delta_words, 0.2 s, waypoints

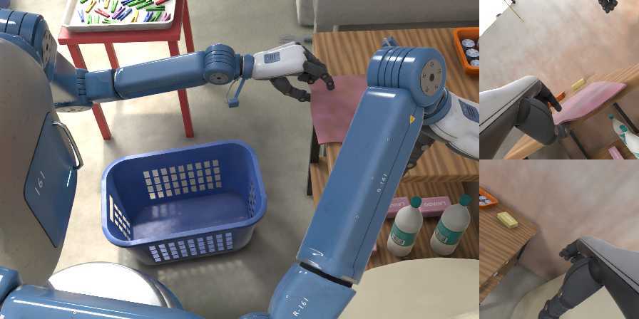R 328 763 563, 0 100 0, 100 0 -1, 136, tips 21 -15 175, 30 148 177, 6 149 178, -18 150 173, -40 147 146. L 163 1013 1014, 70 72 1, -72 70 0, 21, tips 22 -38 177, 21 -97 178, 9 -62 106, -14 -57 94, -30 -56 84. Camera 1830, -4 79 62, 100 5 0

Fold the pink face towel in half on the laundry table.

R right 0 tipaway 0 L left 4 down 1 close 5t499497500i500505500m500500500r500500499l500501500
